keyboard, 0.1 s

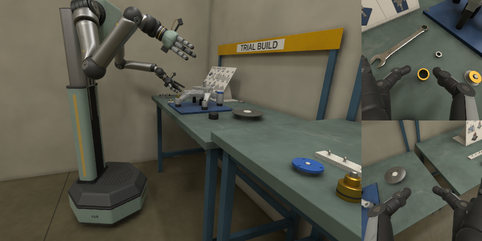R 51 -29 943, 84 53 -9, -11 1 -99, 40, tips 0 -30 144, 23 103 129, 0 28 146, -23 99 133. L -21 239 1725, 69 64 -34, -44 0 -90, 41, tips 0 30 145, 23 -100 131, 0 -28 147, -23 -103 129. Base. Camera 1088, 0 28 96, 100 -1 0

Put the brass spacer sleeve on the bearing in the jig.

L> f8 s2 x1
